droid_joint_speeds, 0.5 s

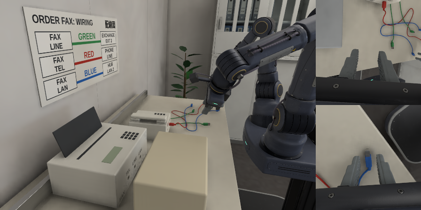R joints -51 23 -78 130 7 37 93, 305 -303 42, 0 0 -100, -84 54 0, 27. L joints -87 8 -117 105 29 73 -35, 383 281 227, 27 -55 -79, 1 -82 58, 33. Torso joints 418. Base. Camera 373 1021 492, 24 -91 -34, -97 -26 2

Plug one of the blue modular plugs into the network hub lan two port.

[0.31, 0.04, 0.22, 0.04, 0.08, -0.16, -0.15, 0.78, 0.00, 0.00, 0.00, 0.00, 0.00, 0.00, 0.00, 0.70, 0.000, 0.000, 0.000, 0.000]
